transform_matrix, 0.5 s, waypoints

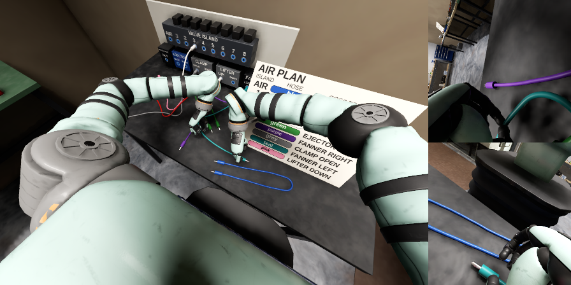R 339 73 35, 12 -30 -95, -99 -9 -10, 15, tips 14 20 90, 14 58 92, 5 37 62. L 353 269 23, -10 -37 -92, 88 -46 8, 0, tips 14 -30 91, 16 -44 92, 5 -38 53. Base. Head 30 56. Camera 101 38 537, 41 28 -87, 50 -87 -5
right matrix: 0.056 -0.991 0.124 0.339 -0.951 -0.091 -0.297 0.073 0.306 -0.101 -0.947 0.035; gripper: 0.015; thumb: 0.014 0.020 0.090; index: 0.014 0.058 0.092; middle: 0.005 0.037 0.062
left matrix: 0.459 0.882 -0.105 0.353 0.806 -0.463 -0.369 0.269 -0.374 0.085 -0.924 0.023; gripper: 0.000; thumb: 0.014 -0.030 0.091; index: 0.016 -0.044 0.092; middle: 0.005 -0.038 0.053
base: 0.000 0.000 0.000
head: 0.522 0.977

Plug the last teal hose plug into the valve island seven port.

right matrix: 0.042 -0.993 0.111 0.338 -0.950 -0.074 -0.303 0.073 0.309 -0.092 -0.946 0.024; index: 0.014 0.058 0.091
left matrix: 0.459 0.883 -0.104 0.353 0.806 -0.463 -0.369 0.269 -0.374 0.085 -0.924 0.023; thumb: 0.016 -0.040 0.086; index: 0.017 -0.035 0.087
